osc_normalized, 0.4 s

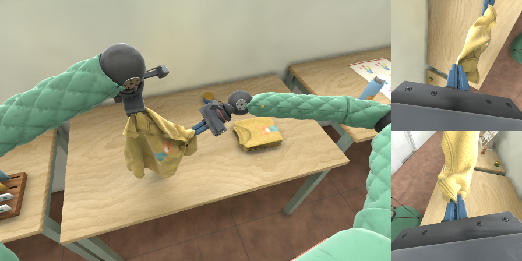R 653 -17 1076, -2 87 -50, 92 22 33, 3. L 642 145 1269, 42 0 -91, -91 0 -42, 2. Base. Camera 139 112 1725, 62 -18 -77, -28 -96 0

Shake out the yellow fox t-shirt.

[-0.009, -0.140, 0.225, -0.298, -0.070, -0.195, 1.00, -0.002, 0.035, -0.023, 0.000, 0.000, 0.000, 0.91, 0.000, 0.000, 0.000]
